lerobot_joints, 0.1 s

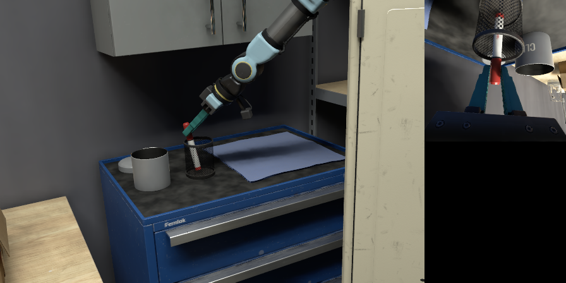R joints 17 28 10 108 -11 -1 4, 822 -221 127, 71 -4 -71, 5 100 -1, 19. Torso joints 728. Camera 339 890 471, 34 -89 -30, -94 -34 -6
{"j1.pos": 17.4, "j2.pos": 27.6, "j3.pos": 10.3, "j4.pos": 108.5, "j5.pos": -11.5, "j6.pos": -0.6, "j7.pos": 4.1, "grip.pos": 23, "t1.pos": 727.9}

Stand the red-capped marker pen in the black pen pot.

{"j1.pos": 16.5, "j2.pos": 28.4, "j3.pos": 9.2, "j4.pos": 109.0, "j5.pos": -11.3, "j6.pos": -2.0, "j7.pos": 4.2, "grip.pos": 45, "t1.pos": 727.9}
